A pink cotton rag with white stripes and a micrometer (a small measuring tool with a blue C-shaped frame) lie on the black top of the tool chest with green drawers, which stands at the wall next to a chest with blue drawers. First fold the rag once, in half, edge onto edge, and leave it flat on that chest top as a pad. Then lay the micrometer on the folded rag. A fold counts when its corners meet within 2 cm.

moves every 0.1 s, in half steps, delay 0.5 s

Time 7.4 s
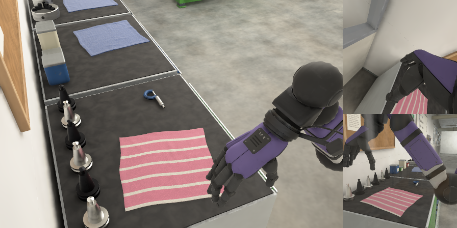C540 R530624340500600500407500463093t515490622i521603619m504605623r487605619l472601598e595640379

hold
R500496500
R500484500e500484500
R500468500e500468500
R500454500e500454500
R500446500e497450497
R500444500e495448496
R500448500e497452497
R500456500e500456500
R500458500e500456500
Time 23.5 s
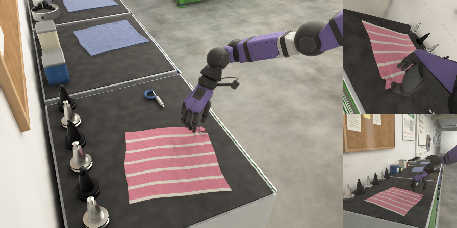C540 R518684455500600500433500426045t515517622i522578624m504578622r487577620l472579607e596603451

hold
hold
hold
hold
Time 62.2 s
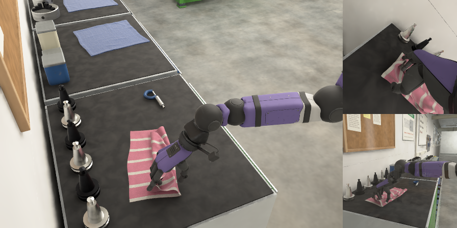C540 R494687395500600499405500470064t515517622i522615614m503578623r487578619l472580607e601628411

R500488500
hold
hold
R515498529496496510500t500499500i499486506
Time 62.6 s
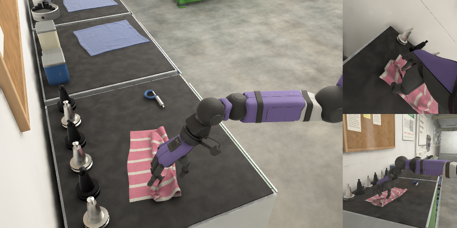C540 R495680396500600500405500470064t515517622i522615614m503578623r487578619l472580607e602629411

R530496560492492522500t500500499i499478508
R548500589488488529500t500499500
R546496590487486531500
R544496583486488528500i500490502
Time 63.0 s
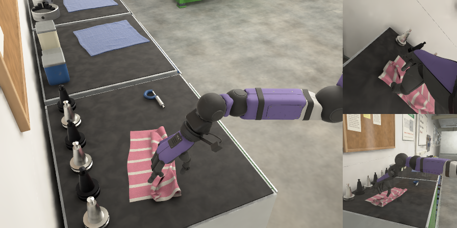C540 R495678396500600500405500470064t515517622i522615614m503578623r487578619l472580607e601629411

R536498568490490523500i500491501
R520500538494494513500t500495500i500490501
R508500515t500501499i500499500m501499499
Rt501517497i500493501m501495499
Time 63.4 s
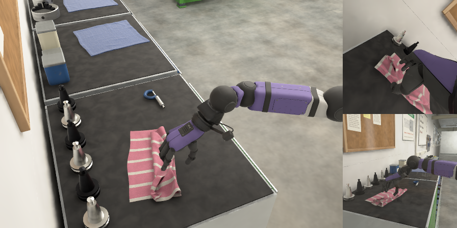C540 R502677410483598493409482464054t515516622i521593622m503578623r487578619l472580607e613634419

R500500500t500503500i500497500m500501500
Ri500499500
Ri500498499
Rt501510498i500501500m500497500 B501500499
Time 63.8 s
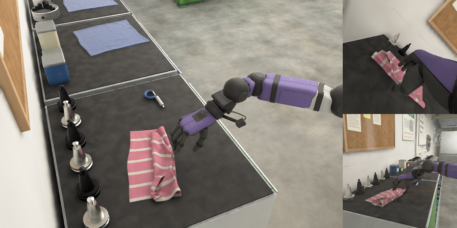C540 R506677418473595488413470461051t515514622i521583623m504577623r487578619l472580607e618635423

Rt500499500i500501499m501500500 B508500491
Ri500501499m500501500 B521500475
Ri500501499 B537500457
Rt500499500i500499500m499500500 B550501442
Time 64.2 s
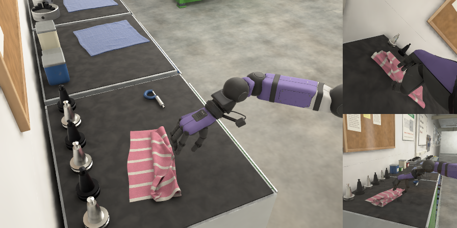C540 R506677418473596488413470461046t515518622i521581624m504578623r487578619l472580607e617635423

Rt500499500i500497500m500500501 B558504433
Rm501500500 B561507429
Ri500498500 B559509431
B551510439
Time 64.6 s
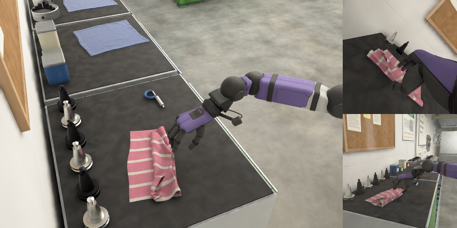C540 R501677424472596489411470466046t515518622i521581623m504578623r487578619l472580607e612635422

Rm499500500 B539510453
B524507470
hold
hold
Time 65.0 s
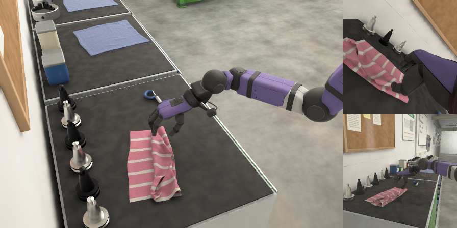C540 R484676442471595495406470484045t515517622i521578623m505578623r487578619l472580607e593635418

hold
hold
hold
hold
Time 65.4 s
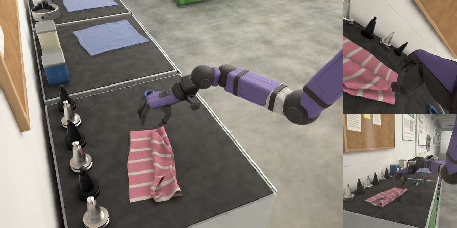C540 R478676451470595497405470493045t515517622i521578623m504578623r487578619l472580607e584635416

R490516518500504500500
R481534534500510500500
R479542540500510500500
R485540529502508501500
R494536519
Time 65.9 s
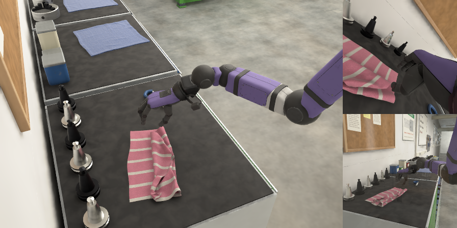C540 R479677450471596497405470493045t515517622i521578623m504578623r487578619l472580607e585635416

R505534507
R517520504500502500500
R526508507
R532502506
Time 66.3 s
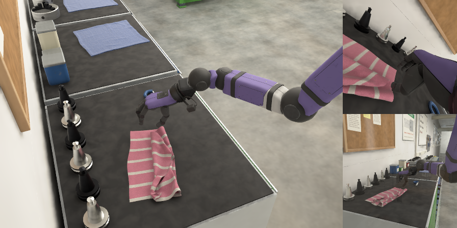C540 R476683456471596499404470498046t515517622i521578623m504578623r487578619l472580607e582634419

R532500506
R530500505
R530500508
R530500505
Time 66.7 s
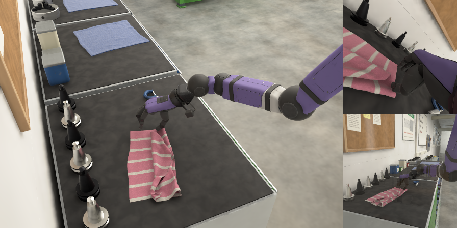C540 R477688458470595500405470500046t515517622i521578623m504578623r487578619l472580607e583634419

R529500506
R519500503
hold
R500500500
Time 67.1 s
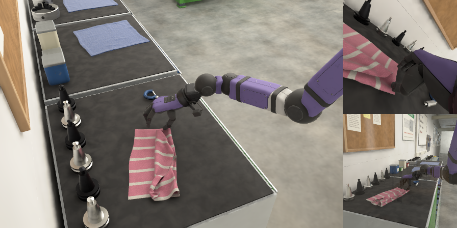C540 R483688459470595500405470500045t515517622i521578623m504578623r487578619l472580607e587636417

hold
hold
hold
R497484497501496493500
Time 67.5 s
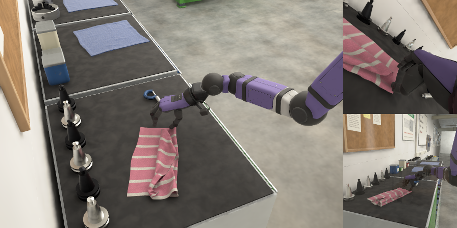C540 R488688460470595500405470500045t515517622i521578623m504578623r487578619l472580607e589637417

R491472495502492486500
R481476491504488477500
R478492486502484470500
R475502483503482466500
R476504488503482466500
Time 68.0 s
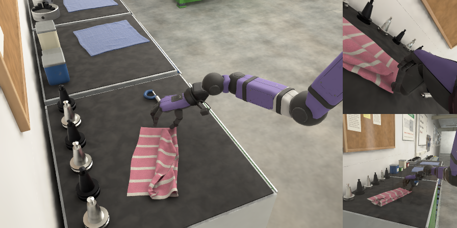C540 R488688460472596499404472499045t515517622i521578623m504578623r487578619l472580607e589636417

R485518487502486476500
R491528495502492486500
R500526497
R498510499
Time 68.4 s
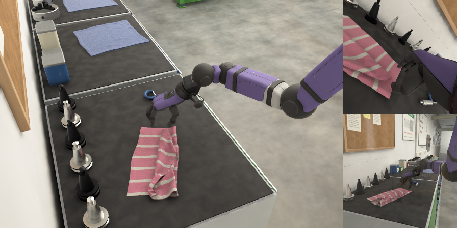C540 R485685458490599500401490489045t515517622i521578623m504578623r487578619l472580607e580632423

hold
hold
hold
hold
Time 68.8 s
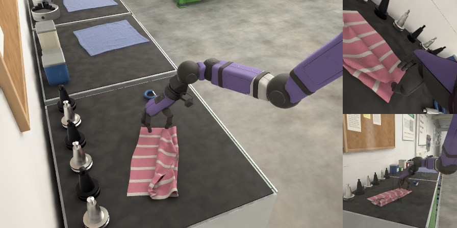C540 R483690456503600501402503482045t515517622i521578623m504578623r487578619l472580607e573628426

R501502498
R503506497
R502508494
R501508496
R501508498
R503510500
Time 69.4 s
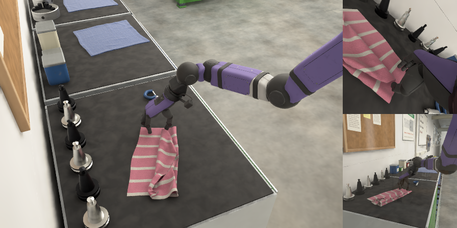C540 R483690456502600501402502482045t515517622i521578623m504578623r487578619l472580607e574628426

R500500500
R503500500
Rm501501500
hold
